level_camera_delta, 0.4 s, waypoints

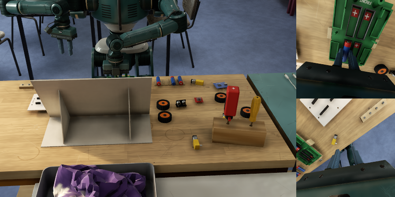R -382 672 1465, 0 100 0, -93 0 37, 35. L -140 778 1331, 0 100 0, 100 0 6, 17. Base. Camera 844, 0 54 84, 100 0 0

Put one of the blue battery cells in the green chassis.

L500508500500500500494
